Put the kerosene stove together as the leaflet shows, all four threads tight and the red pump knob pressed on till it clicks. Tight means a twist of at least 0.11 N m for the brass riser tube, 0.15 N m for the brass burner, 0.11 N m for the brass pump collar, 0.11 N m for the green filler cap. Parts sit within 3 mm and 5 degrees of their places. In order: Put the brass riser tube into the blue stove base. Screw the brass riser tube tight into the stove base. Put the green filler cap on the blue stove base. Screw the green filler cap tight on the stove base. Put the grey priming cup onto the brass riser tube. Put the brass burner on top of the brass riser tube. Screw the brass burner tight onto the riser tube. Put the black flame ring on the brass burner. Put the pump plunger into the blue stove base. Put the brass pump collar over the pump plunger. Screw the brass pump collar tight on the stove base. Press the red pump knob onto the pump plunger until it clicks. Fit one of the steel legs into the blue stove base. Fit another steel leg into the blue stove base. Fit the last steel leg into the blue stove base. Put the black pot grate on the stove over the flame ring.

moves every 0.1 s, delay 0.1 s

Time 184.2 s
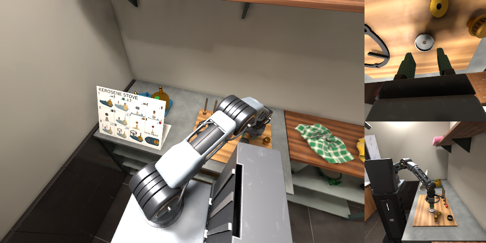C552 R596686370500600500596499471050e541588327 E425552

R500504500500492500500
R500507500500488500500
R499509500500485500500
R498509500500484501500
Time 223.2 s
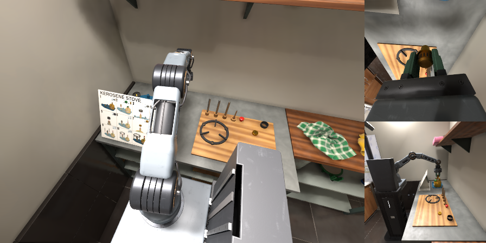C552 R504647427500600500500500600030e492572346 E425552

B569500500
B568500500
B566500500
B562500500
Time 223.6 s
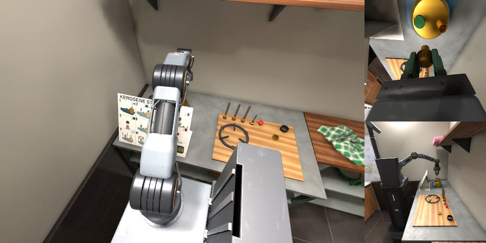C552 R504647427500600500500500600030e493572346 E425552

B557500500
B552500499
B545500499
B537500500
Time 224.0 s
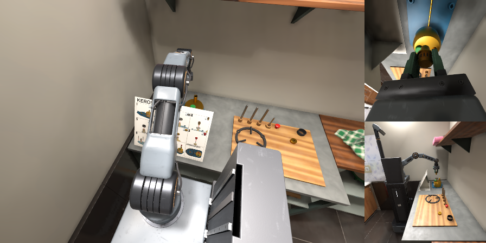C552 R504647427500600500500500600030e493572346 E425552

B529500500
B520500500
B511500500
hold
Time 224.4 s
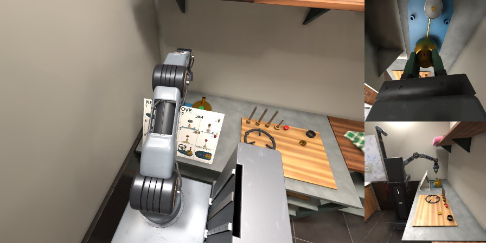C552 R504647427500600500500500600030e493572346 E425552

hold
hold
hold
R498501501500496500500
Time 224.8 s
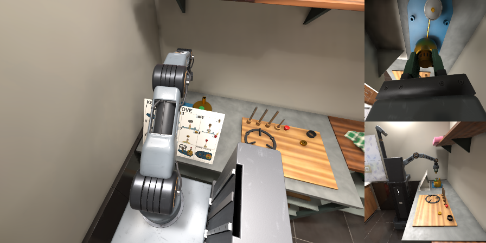C552 R504647427500600500500500600030e493572346 E425552

R497503502500492500500
R495505503500488500500
R494507504500485500500
R493507504500484500500
